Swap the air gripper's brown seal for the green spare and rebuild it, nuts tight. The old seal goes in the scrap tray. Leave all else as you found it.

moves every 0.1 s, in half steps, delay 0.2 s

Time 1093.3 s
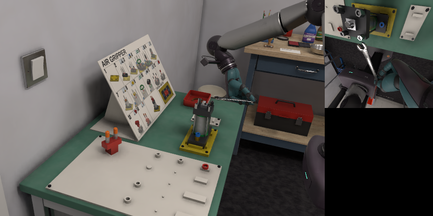C527 R584613484570511429493599508000t516541624i516554625m506546562r490543556l478542551e620537485

hold
hold
R500504498
hold
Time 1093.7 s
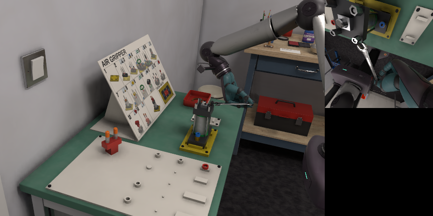C527 R584617486574509433494600507000t516541624i516554625m506546562r490543556l478542551e618540486

hold
hold
Rt498511496
hold
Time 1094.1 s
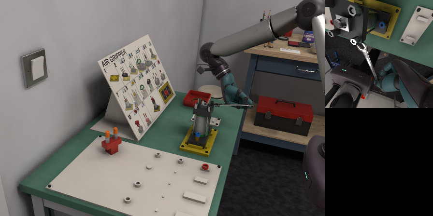C527 R584618486574509433495600507000t516541624i516554625m506546562r490543556l478542551e617540486

R501498496
hold
hold
hold
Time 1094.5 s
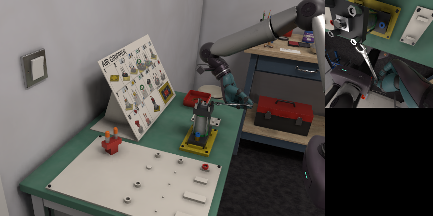C527 R584618485574509433494600507000t515541624i516554625m506546562r490543556l478542551e617540486

R499498506502494500500
R495498511502490500500
R492498513502488500500
R489498511502490502500t500511496e491510507
R488500502502492502500e493508507
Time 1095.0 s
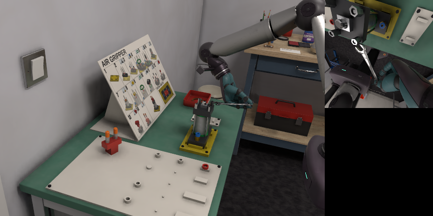C527 R583618486576509436494600508000t515541624i516554625m506546562r490543556l478542551e616541487

R486500496
R485500492
R485498492
R491498493
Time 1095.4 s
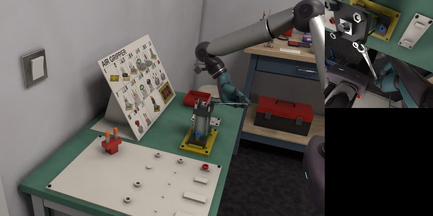C527 R581618487578511439493599508000t515541624i516554625m506546562r490543556l478542551e615542487

hold
hold
hold
hold
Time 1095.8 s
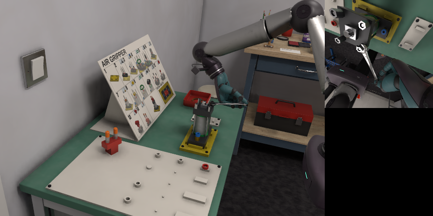C527 R580618487579511439493599508000t515541624i516554625m506546562r490543556l478542551e614542487

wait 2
R500502498500500502500
R500506498497500506500
R501508496497502510500
R501510494494504513500
R501510492494508513500
R503508490497508510500
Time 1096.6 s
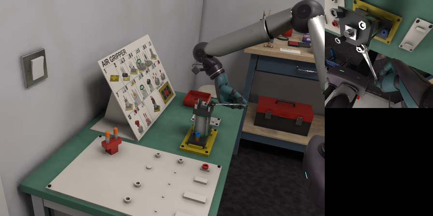C527 R580619486578512438490599507000t515541624i516554625m506546562r490543556l478542551e615542488

R503504490497510506500
R504500488500510502500
R504500488500512502500
R504500488500512500500
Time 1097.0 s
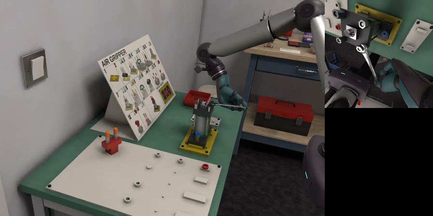C527 R580620485574514435486599506000t515541624i516554625m506546562r490543556l478542551e617541488

R504498488500512500500
R504498486500510500500
R504498484500510500500
R504498484500510500500t502511496
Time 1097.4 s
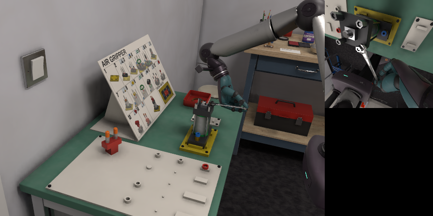C527 R580620484570515430486599507000t514542624i516554625m506546562r490543556l478542551e619540487

R502498498500500500500
hold
R500498498
hold
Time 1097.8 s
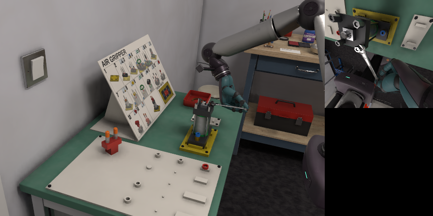C527 R580620483568515428486599507000t514542624i516554625m506546562r490543556l478542551e619540487

hold
hold
R501500490500502500500
R502500486500504502500
R504500482500506502500
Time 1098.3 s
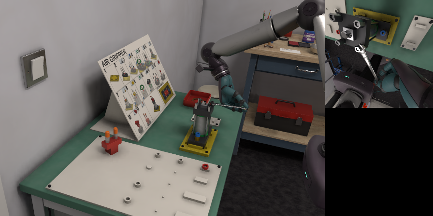C527 R580620483569515429486599507000t514542624i516554625m506546562r490543556l478542551e619540487

R505498480
R504498482498504500500
hold
hold
